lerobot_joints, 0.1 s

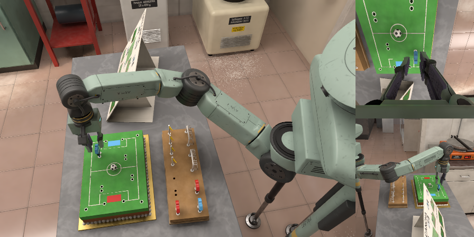R joints 29 108 -79 64 -78 107 -70, 828 54 146, 1 0 -100, 94 33 1, 24. Torso joints 616. Base. Camera 461 481 907, 12 -60 -79, -98 -20 0
{"j1.pos": 28.8, "j2.pos": 108.5, "j3.pos": -78.7, "j4.pos": 64.0, "j5.pos": -77.8, "j6.pos": 107.5, "j7.pos": -70.2, "grip.pos": 20, "t1.pos": 615.5, "forward.pos": 0.0, "left.pos": 0.0, "turn_left.pos": 0.0}

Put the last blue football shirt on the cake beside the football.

{"j1.pos": 31.0, "j2.pos": 109.4, "j3.pos": -76.8, "j4.pos": 69.4, "j5.pos": -75.5, "j6.pos": 108.6, "j7.pos": -66.0, "grip.pos": 20, "t1.pos": 615.5, "forward.pos": 0.0, "left.pos": 0.0, "turn_left.pos": 0.0}
